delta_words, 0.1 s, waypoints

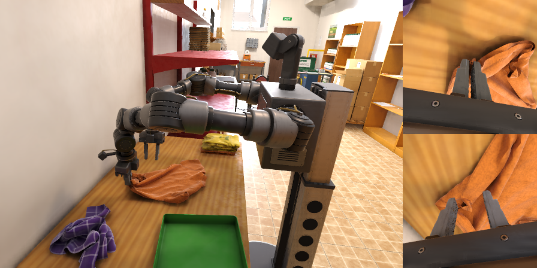R -215 522 1027, -2 98 -21, 100 0 -8, 41. L -274 540 841, -6 98 21, 9 -21 97, 6. Base. Camera 1414, 2 36 93, 100 -4 0

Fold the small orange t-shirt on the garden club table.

R left 7 down 1 near 6 cw 2 L right 0 tipaway 0 open 2
